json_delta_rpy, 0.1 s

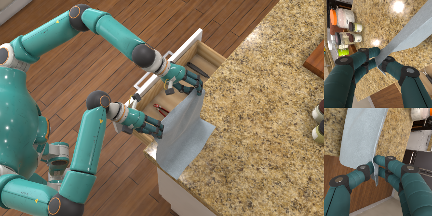R 594 -122 466, 70 -17 -69, 65 -24 72, 0, tips 0 -10 145, 12 1 145, -12 2 146. L 736 22 462, 72 -23 -65, -65 7 -75, 0, tips 0 4 147, 12 -4 146, -12 -6 148. Camera 581 -570 1591, 3 43 -90, 100 -8 -1

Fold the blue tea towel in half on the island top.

{"right": {"position": {"x": -7.0, "y": 7.2, "z": -11.4}}, "left": {"position": {"x": -7.4, "y": 8.0, "z": -10.9}, "rotation": {"roll": 0.0, "pitch": 0.2, "yaw": -0.4}}}
